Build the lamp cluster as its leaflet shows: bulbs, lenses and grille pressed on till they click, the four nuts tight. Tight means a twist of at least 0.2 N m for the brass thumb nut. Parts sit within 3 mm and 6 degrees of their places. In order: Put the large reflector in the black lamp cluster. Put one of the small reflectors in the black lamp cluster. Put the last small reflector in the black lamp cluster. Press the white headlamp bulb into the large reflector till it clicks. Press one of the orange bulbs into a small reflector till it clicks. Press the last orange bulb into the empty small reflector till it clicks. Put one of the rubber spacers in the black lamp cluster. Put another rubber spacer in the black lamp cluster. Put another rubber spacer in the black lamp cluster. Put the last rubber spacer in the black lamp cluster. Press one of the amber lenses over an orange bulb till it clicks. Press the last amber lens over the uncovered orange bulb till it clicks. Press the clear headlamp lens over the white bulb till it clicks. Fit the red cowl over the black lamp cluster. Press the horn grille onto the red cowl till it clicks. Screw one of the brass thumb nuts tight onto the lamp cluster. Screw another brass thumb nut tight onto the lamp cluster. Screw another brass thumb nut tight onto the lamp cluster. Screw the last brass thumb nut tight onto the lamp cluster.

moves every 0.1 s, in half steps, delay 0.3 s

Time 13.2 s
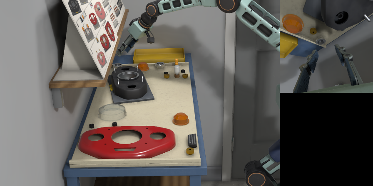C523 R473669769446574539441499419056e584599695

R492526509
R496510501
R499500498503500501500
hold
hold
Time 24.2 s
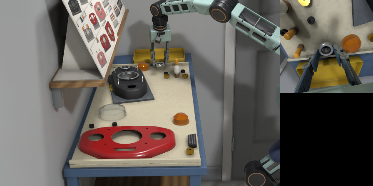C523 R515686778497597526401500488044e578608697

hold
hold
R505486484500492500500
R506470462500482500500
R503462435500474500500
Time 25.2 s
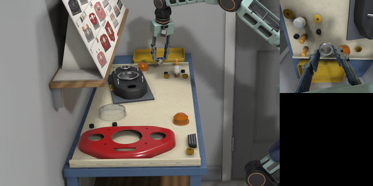C523 R515675762490596525406499467044e584595687

R449488420498464501500
R456484416498464501500
R464482413498464501500
R465482411500464500500
R461484412500464500500
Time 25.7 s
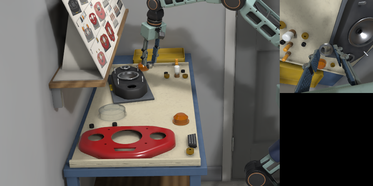C523 R502672742484596521421500439044e585592679

R457486413500462500500
R457494413498462501500
R458502415498464501500
R462510414498464501500
R470518419500468500500
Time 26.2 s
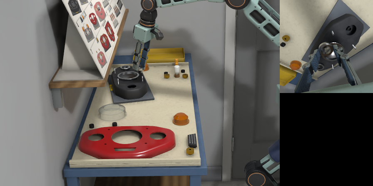C523 R491667716477596514449500414044e587590673

R482526441500476500500
R490530465500484500500
R498520488498492501500
R501506497
R500498500
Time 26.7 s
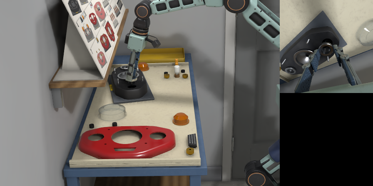C523 R483672696475597507475501403044e584592669

hold
hold
hold
R500510500
R498522501
R498524501
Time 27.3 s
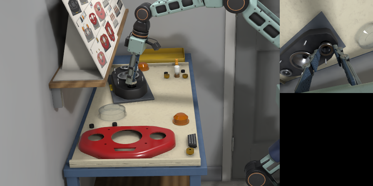C523 R483674695475597506477500403044e584593669

R500520500
hold
hold
R500508500
R498504501
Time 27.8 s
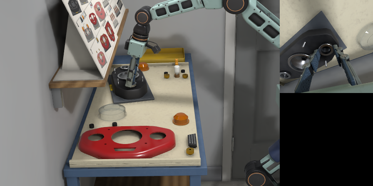C523 R482677695474596506477500403044e583593669

R499502498
R501502496
R503502497
R506502498
R504502501500500500500
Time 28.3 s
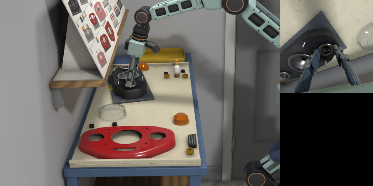C523 R482677695475597506477500403044e583594669

R501500504
R499498504
R496500506
R494500502
R496500499
